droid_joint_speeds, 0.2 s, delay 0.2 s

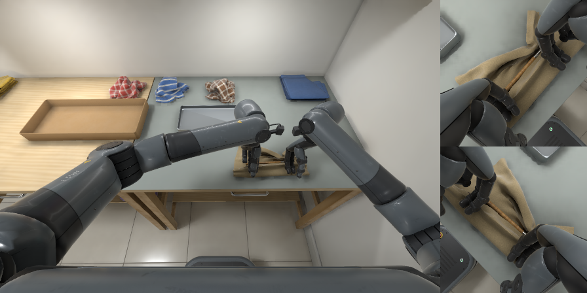R joints 15 46 -24 107 59 -101 27, 433 -263 45, -70 0 -71, 70 19 -69, 31, tips 17 24 124, 26 70 125, 6 71 125, -13 40 67. L joints 55 14 -66 84 65 -87 66, 437 -117 43, -71 0 -71, -69 19 70, 30, tips 17 -24 124, 26 -70 125, 6 -70 124, -13 -40 66. Torso joints 664. Base. Head 0 54. Camera 123 0 629, 58 0 -81, 0 -100 0

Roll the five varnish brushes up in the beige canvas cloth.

[0.03, 0.00, 0.01, 0.00, 0.00, 0.00, 0.00, 0.68, 0.000, 0.000, 0.000, 0.000, 0.000, 0.000, 0.000, 0.000, 0.000, 0.000, 0.000, 0.000, 0.04, 0.00, 0.02, -0.03, -0.01, -0.01, -0.03, 0.68, 0.000, 0.000, 0.000, 0.000, 0.000, 0.000, 0.000, 0.000, 0.000, 0.000, 0.000, 0.000, 0.000, 0.000, 0.000, 0.00, 0.00, 0.00]
